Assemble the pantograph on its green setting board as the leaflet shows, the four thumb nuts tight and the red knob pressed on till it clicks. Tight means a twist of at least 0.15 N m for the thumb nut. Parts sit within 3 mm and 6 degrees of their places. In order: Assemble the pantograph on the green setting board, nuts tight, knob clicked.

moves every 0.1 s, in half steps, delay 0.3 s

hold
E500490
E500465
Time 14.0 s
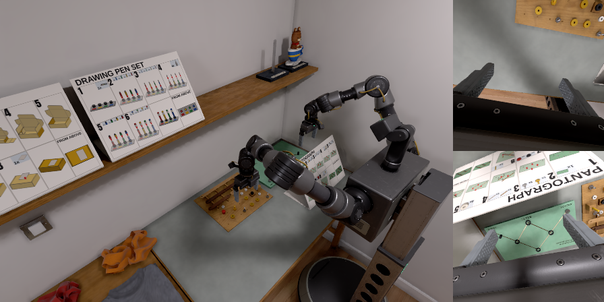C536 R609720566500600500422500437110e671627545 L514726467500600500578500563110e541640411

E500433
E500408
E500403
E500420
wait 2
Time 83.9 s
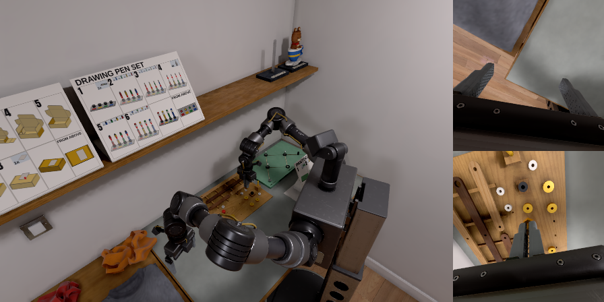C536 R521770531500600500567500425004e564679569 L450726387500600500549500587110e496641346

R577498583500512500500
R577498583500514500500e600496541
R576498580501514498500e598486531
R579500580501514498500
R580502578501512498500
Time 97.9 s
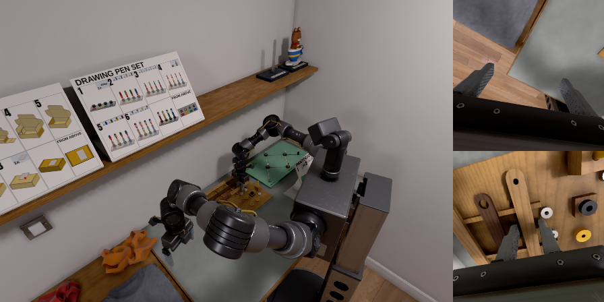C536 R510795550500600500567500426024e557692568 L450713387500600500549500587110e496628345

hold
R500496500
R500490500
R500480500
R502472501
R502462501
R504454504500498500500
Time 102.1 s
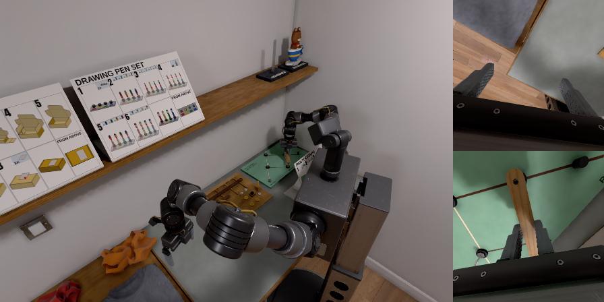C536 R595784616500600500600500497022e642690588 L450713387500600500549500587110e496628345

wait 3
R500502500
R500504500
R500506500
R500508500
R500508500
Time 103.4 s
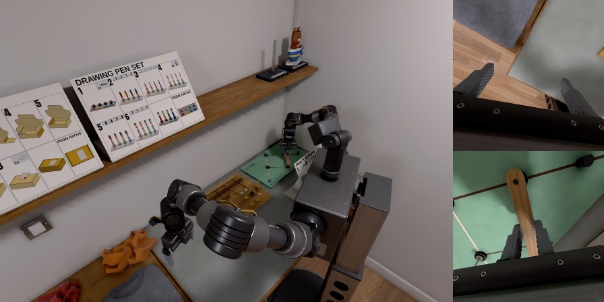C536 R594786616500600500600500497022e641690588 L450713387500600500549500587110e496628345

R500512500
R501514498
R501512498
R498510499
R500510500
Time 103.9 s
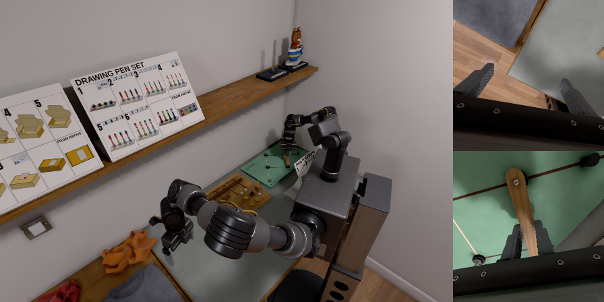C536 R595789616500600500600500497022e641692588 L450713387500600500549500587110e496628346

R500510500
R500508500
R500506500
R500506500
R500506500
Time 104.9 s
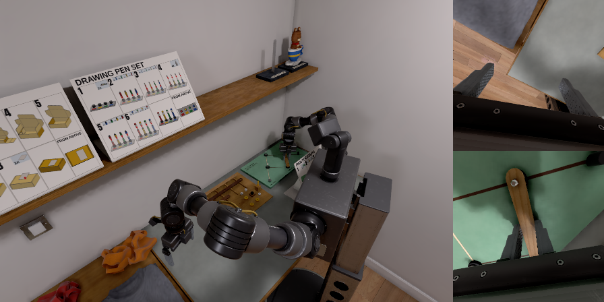C536 R594793616500600500600500497022e639693588 L450713387500600500549500587110e496628346

R500502500500498500513
R500502500
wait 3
R500494500
R500488500
R500478500
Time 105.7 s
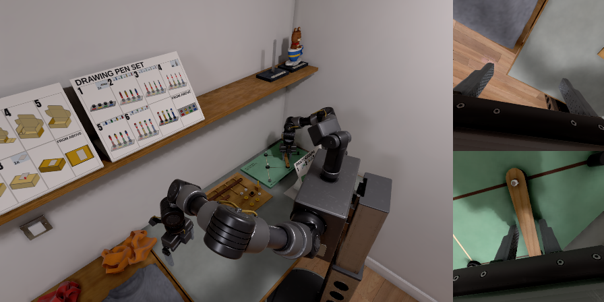C536 R594793616500600500600500498035e639693588 L450713387500600500549500587110e496628346

R499468497500502500500
R493458496
R485454490500506500500
R469454482500508500500
R454460475500512500500
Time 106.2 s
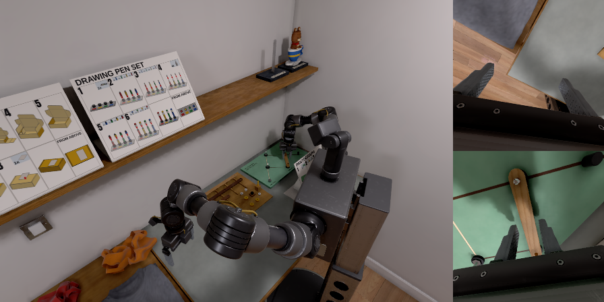C536 R594787616500600500600500497035e641692588 L450713387500600500549500587110e496628346

R436468466500516500500
R423476457498522499500
R411482451498524499500
R402488449500524500500
R397492446500524500500e410484506
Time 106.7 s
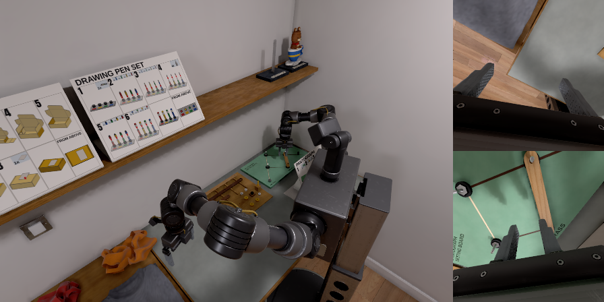C536 R582778609500600500599500486035e635689589 L450713387500600500549500587110e496628346

R398496445500524500500
R398498445500524500500
R398500445500524500500
R395500446500524500500
R397500446499524502500
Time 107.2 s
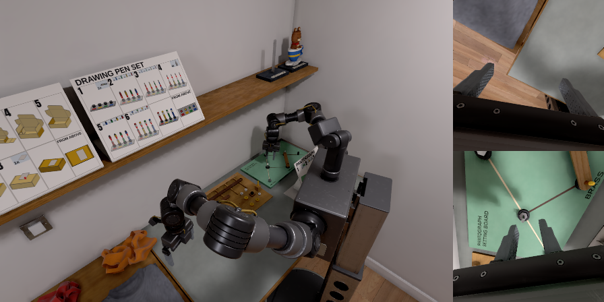C536 R558776596500600501594500466035e614686590 L450713387500600500549500587110e496628345

R398502445499524502500e398488476
R398500445499524502500e394480467
R395498446500524500500
R397500446500524500500
R394498443500524500500
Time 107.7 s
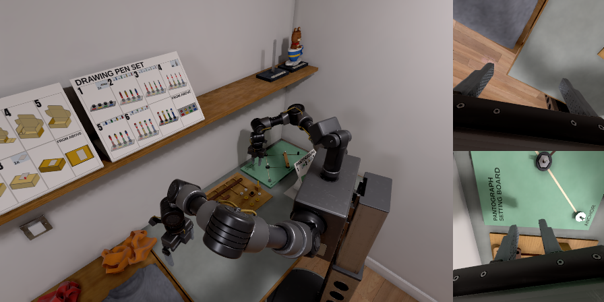C536 R532777583500600500585500447035e588684586 L450713387500600500549500587110e496627345

R400502446500524500500
R402502446500520500500
R405502448499518502500
R410502453502512501500
R414504457502508501500
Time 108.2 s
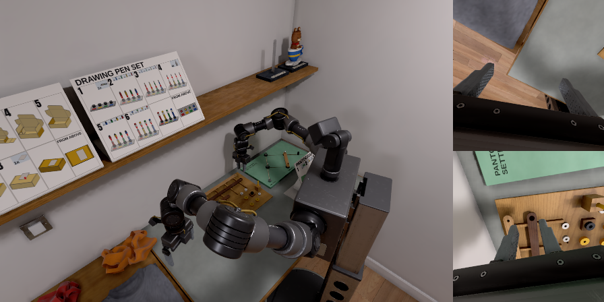C536 R507777570501600500573499431035e564687573 L450713387500600500549500587110e496628345

R416504463502504501500
R421508465
R429512471
R438516476
R453520483e453528420
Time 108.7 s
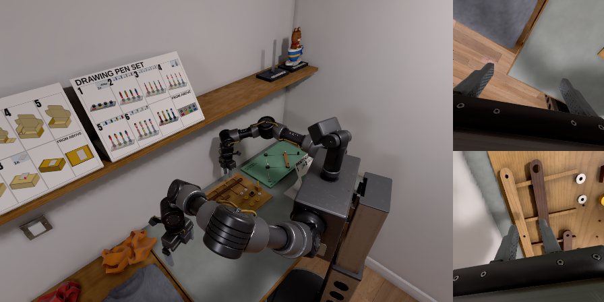C536 R486778559501600500568500427035e544690554 L450713387500600500549500587110e496628345

R466524488
R481522497
R491520500
R496516503
R498510504
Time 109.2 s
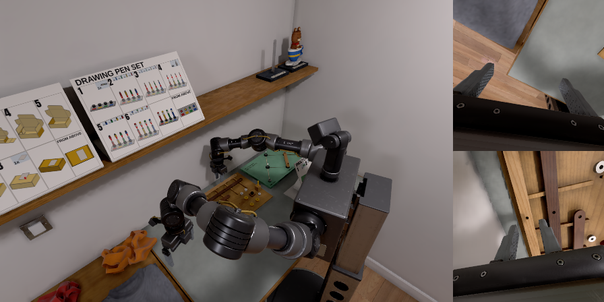C536 R476783555501600500568500427035e533697536 L450713387500600500549500587110e496628346

hold
R500502500
hold
hold
hold
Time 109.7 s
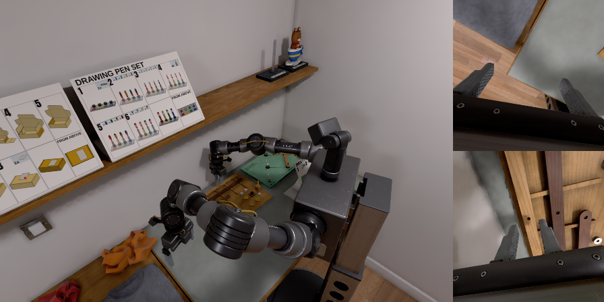C536 R475785556500600500568500427035e532700534 L450713387500600500549500587110e496628346

R500504500
R500508500500500500503
R500514500
R499520502
R500528500500500500495
R502532501500502500500
R500532500
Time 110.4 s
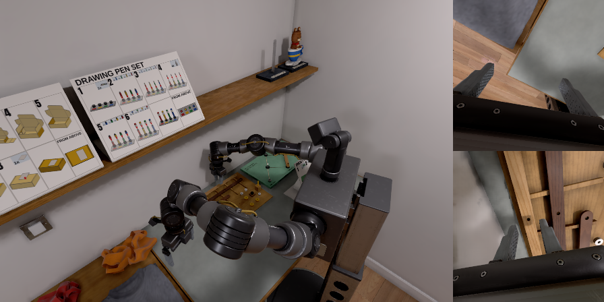C536 R475787555500600500568500427038e532702533 L450713387500600500549500587110e496628346

R499526502500500500505
R500520500
R502514501
R500506500499502502500
hold
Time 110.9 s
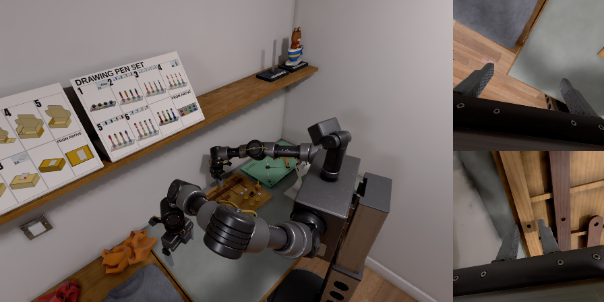C536 R475794556501600500568500427032e531708530 L450713387500600500549500587110e496628346

hold
hold
R500500500500500500468
hold
hold
hold
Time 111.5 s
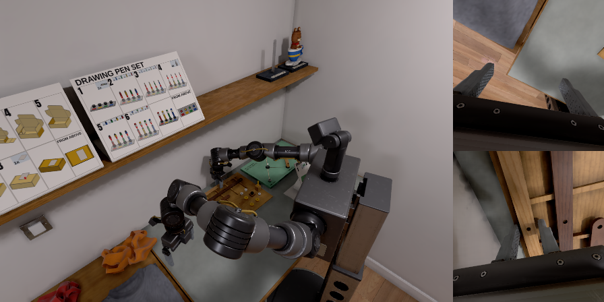C536 R475795556500600500567500426032e531709530 L450713387500600500549500587110e496628346

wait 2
R502496501
R502492501
R502484501
R503476499
R507464499
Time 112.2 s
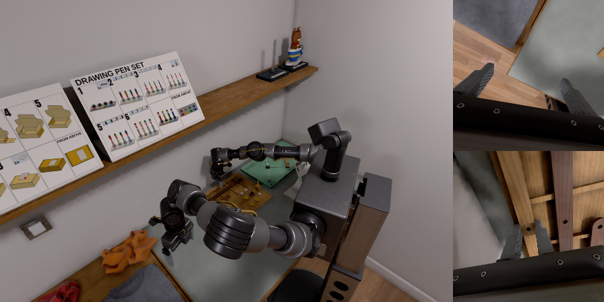C536 R475795556500600500567500426022e532708531 L450713387500600500549500587110e496628346

R515458501501500498500
R526450502
R535446502
R544444506499498502500e555440592
R553450511498496499500e558438585 Le500500500
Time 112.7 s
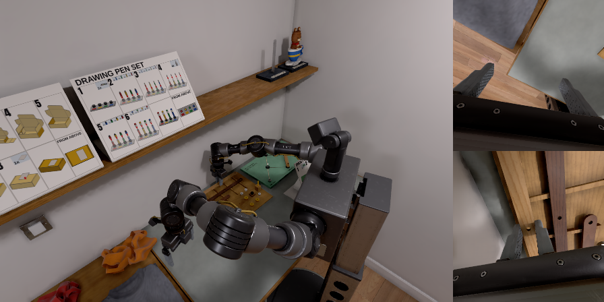C536 R477788556500600500567500426022e534700539 L450713387500600500549500587110e496628346

R564460516498492499500
R575476520499488497500e564460572
R580478529498482499500
R587490537498478499500
R591494541498476499500
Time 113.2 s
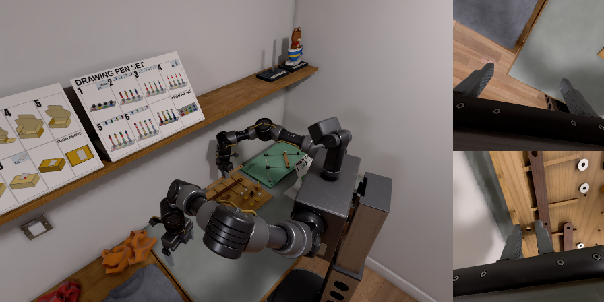C536 R489777558500600500570500429022e549687560 L450713387500600500549500587110e496628345

R593496542500476500500
R593498542500476500500
R592500544500474500500
R589500545499474497500e580488542
R586500547499474497500
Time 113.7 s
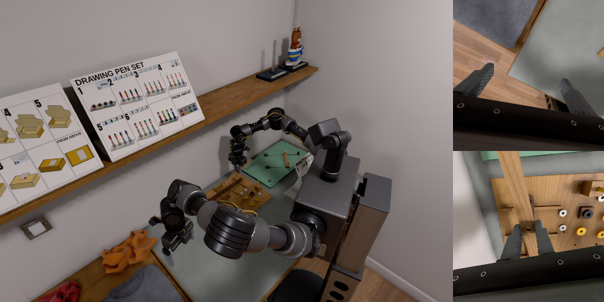C536 R510774567500600500582500443022e569682576 L450713387500600500549500587110e496628346

R581500547500474500500
R576502549500472500500
R573500552500472500500
R573502552500472500500
R573502552500472500500
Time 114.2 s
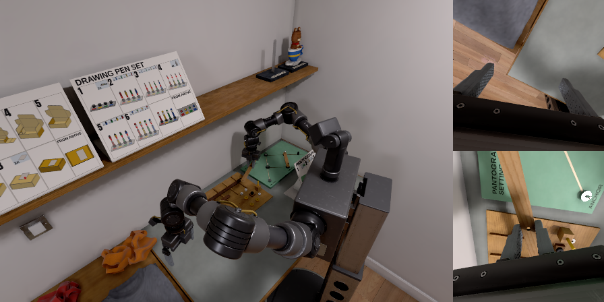C536 R531774578500600500593500463022e589681585 L450713387500600500549500587110e496628345

R570502553501472498500
R566506551501476498500
R560510546500478500500
R548516538500484500500
R537522529500488500500
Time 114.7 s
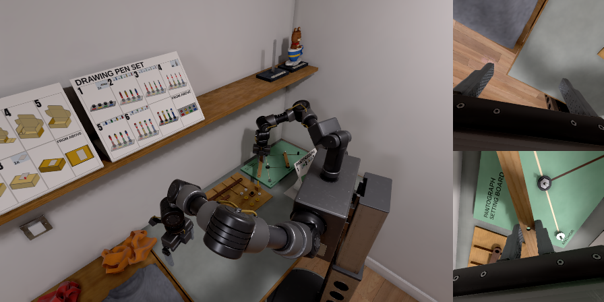C536 R549775591500600500599500486022e606682589 L450713387500600500549500587110e496628345

R524526519
R515528510502496501500
R505524503
R502520501
R500512500
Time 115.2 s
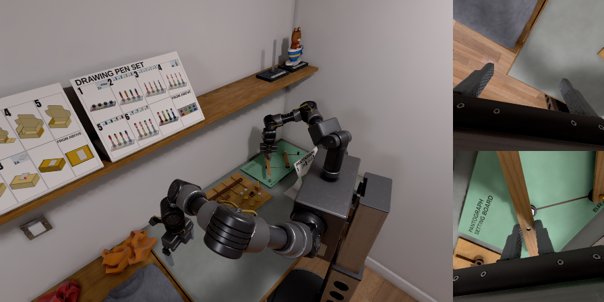C536 R559780599500600500600500497022e613685590 L450713387500600500549500587110e496628345

R498508499
hold
hold
R500500500
hold
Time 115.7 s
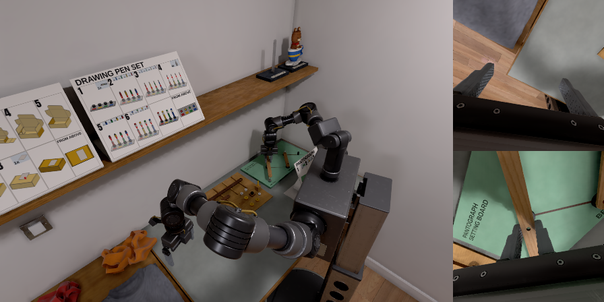C536 R559784599500600501600500497022e612686590 L450713387500600500549500587110e496628345

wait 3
R501502498
R503504499
R503508499
R502508501
R500508500
R500506500
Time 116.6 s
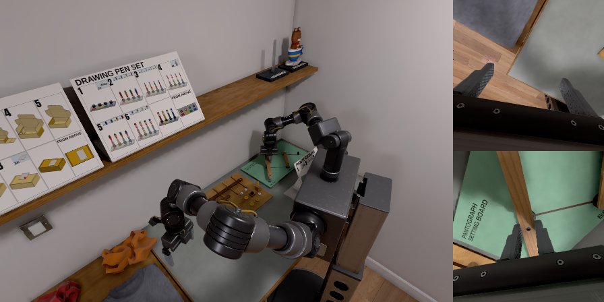C536 R559785599500600501600500497022e613687590 L450713387500600500549500587110e496628345

R501506498
R500508500
R500508500
R499508502
R500508500
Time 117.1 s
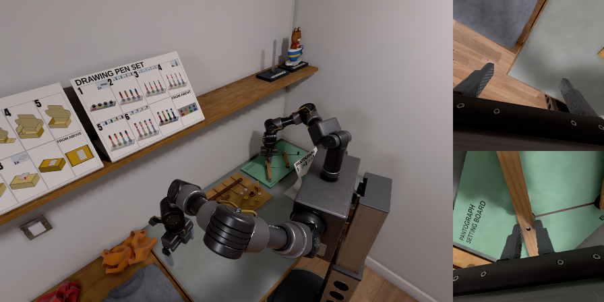C536 R559787599500600501600500497022e612688590 L450713387500600500549500587110e496628345

R500508500
R500508500
R500508500
R500508500
R500506500
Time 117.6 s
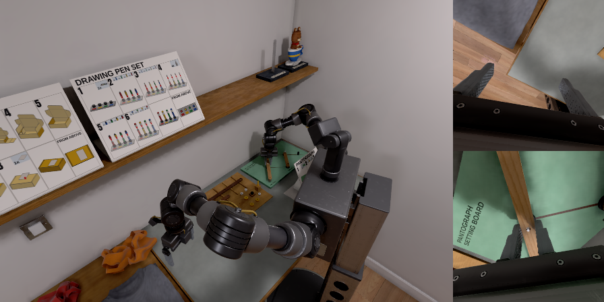C536 R559789599500600500600500497022e611689590 L450713387500600500549500587110e496628345

R500506500
R500506500
R500506500
R500506500
R503506499
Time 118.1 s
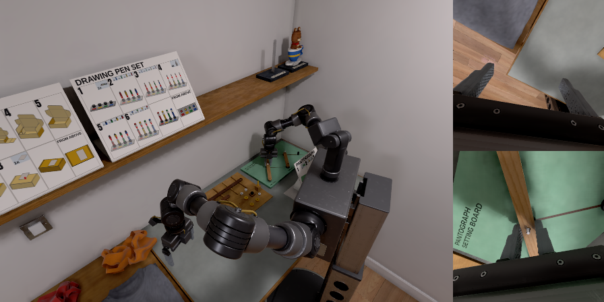C536 R559791599500600501600500497022e611690590 L450713387500600500549500587110e496628345

R503506499
R500506500
R500506500
R500506500e502512501
R500506500
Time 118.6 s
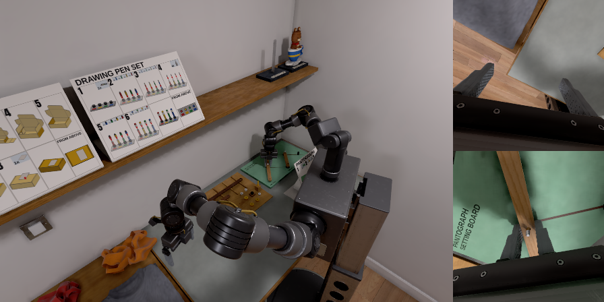C536 R559792599500600500600500497022e611691590 L450713387500600500549500587110e496628345

hold
R500504500
hold
hold
R500500500
hold
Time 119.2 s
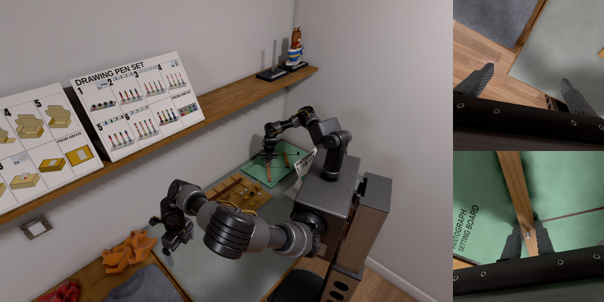C536 R559793599500600500600500497022e611692590 L450713387500600500549500587110e496628345

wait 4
R500500500500500500515
R500500500500500500512
hold
hold
hold
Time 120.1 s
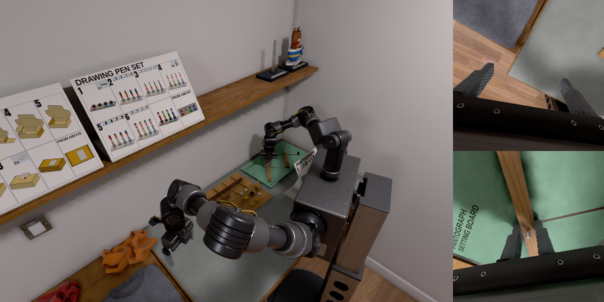C536 R559793599500600500600500497029e611692590 L450713387500600500549500587110e496628345

hold
R500496500
R500488500
R500478500
R499468497
R496458491500502500500
R487452482500504500500
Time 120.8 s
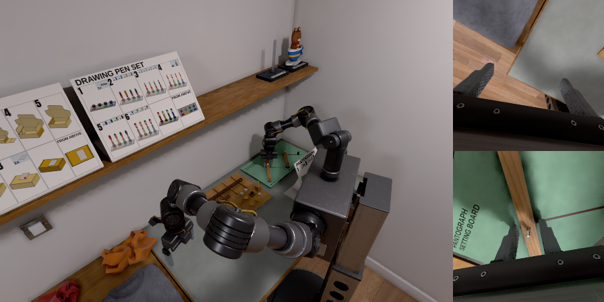C536 R559791599500600500600500497034e612691590 L450713387500600500549500587110e496628345

R474454471500506500500
R463462457501510498503
R453472443499512497500
R444480429498514499500
R440488423500514500496e438490489
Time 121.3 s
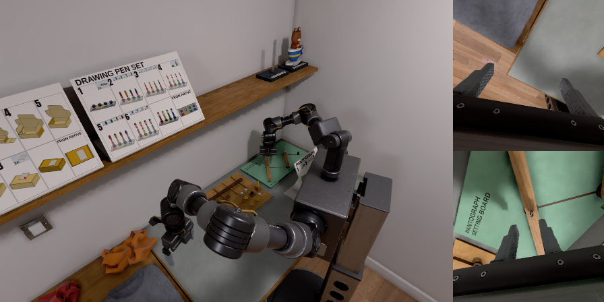C536 R555781594500600501600500493034e610687590 L450713387500600500549500587110e496628345

R436494419500516500493
R436498419500516500500
R434500418500516500496
R434504418500514500500
R434506418498514499500e415502469
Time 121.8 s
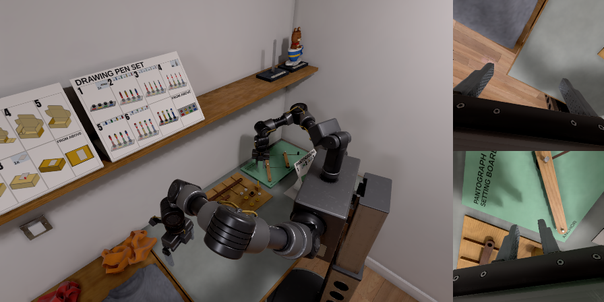C536 R540778575500600501598500481030e594685587 L450713387500600500549500587110e497628346

R437506420497514501500
R444510425499514502497e425498463
R453518434500510500500
R461522449500508500500
R473528464
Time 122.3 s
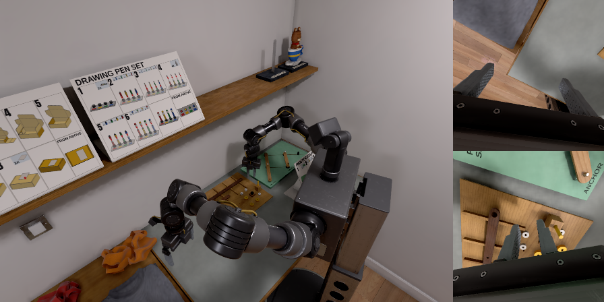C536 R525779556500600500595500469025e575686580 L450713387500600500549500587110e496628346

R483534476
R493532487
R497526496
R500518500
R500512500
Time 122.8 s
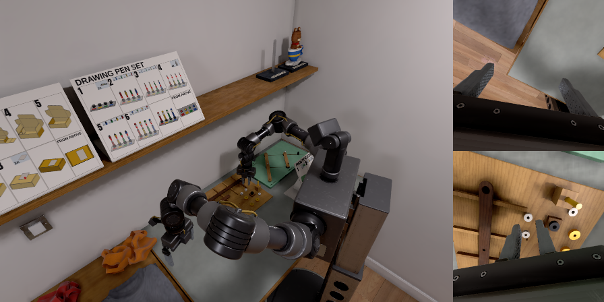C536 R518786547500600500594500465025e565691574 L450713387500600500549500587110e496628346

hold
hold
hold
R500500500500502500500
R500502500
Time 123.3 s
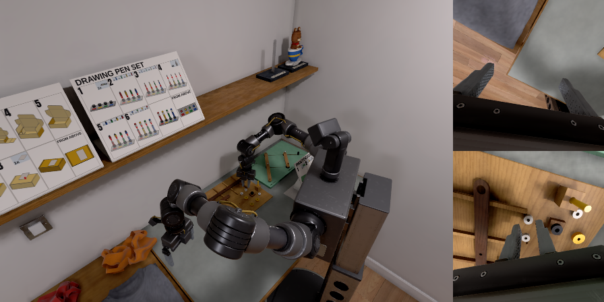C536 R518789547500600500594500465025e565693574 L450713387500600500549500587110e496628346

R500504500
R500508500
R500510500
R503512499
R503512499
R500512500
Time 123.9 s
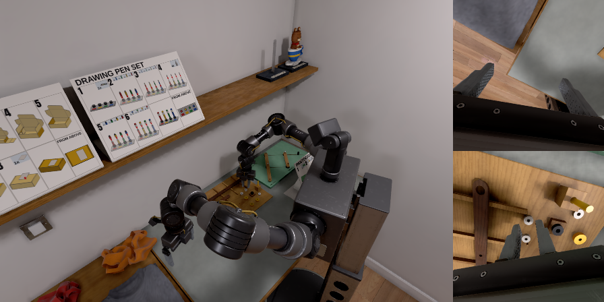C536 R518790547500600500593500464025e565694574 L450713387500600500549500587110e496628346

R500512500
R500514500
R500514500
R500512500
R500512500
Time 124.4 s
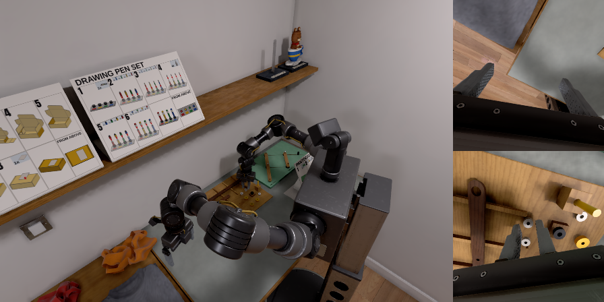C536 R518794547500600500593500465025e564696574 L450713387500600500549500587110e496628346

R500512500
R500512500
R500508500
R500506500
hold
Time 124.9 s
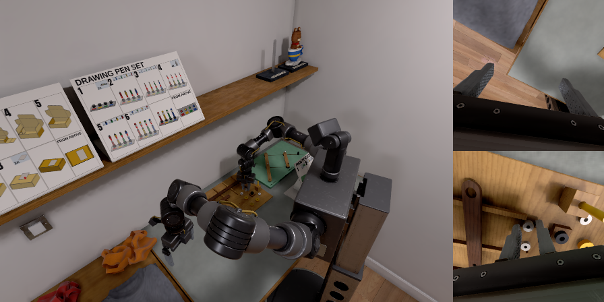C536 R518797547500600500593500464025e564698573 L450713387500600500549500587110e496628346

hold
hold
R502500501500500500475
hold
hold
hold
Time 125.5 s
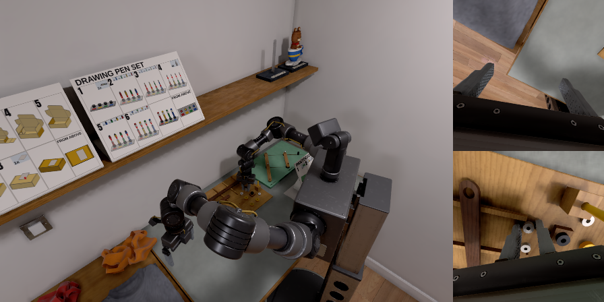C536 R518797547500600500593500464021e564699573 L450713387500600500549500587110e496628346

hold
R500494500
R500490500
R500480500e502480501
R500472500
R501460503
R503454508
